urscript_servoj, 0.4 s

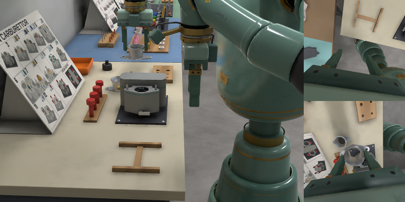R joints 100 61 -101 130 -124 100 -36, 361 -247 165, 0 0 -100, -96 28 0, 58. L joints 64 60 -56 138 134 -134 105, 325 246 193, 0 0 -100, -28 -96 0, 72. Torso joints 374. Base. Camera 590 1008 529, -20 -89 -40, -98 22 -1
servoj([1.7382, 1.0694, -1.7711, 2.2635, -2.1677, 1.7399, -0.6280]) # right
rq_move(121) # right
servoj([1.1236, 1.0559, -0.9719, 2.4045, 2.3447, -2.3318, 1.8372]) # left
rq_move(89) # left
set_torso([0.374])
set_base([0.000, 0.000, 0.0000])

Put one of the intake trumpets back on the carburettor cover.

servoj([1.6969, 0.8612, -1.7199, 2.2813, -2.1794, 1.7608, -0.4112]) # right
rq_move(132) # right
